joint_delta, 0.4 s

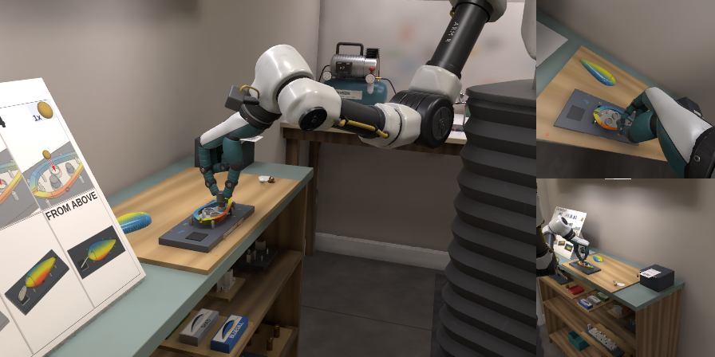R joints 28 1 78 -34 -92 67, 542 -337 74, 0 1 -100, 29 -96 -1, 2, tips 15 35 124, 16 60 125, 7 45 64, -10 42 57, -21 41 53. Torso joints 422. Base. Camera 1061 358 352, -64 -71 -28, -75 66 3

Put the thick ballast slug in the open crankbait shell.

R515495450493527527498t501508498i501492498m500500500r500500500l501499501 B500500500
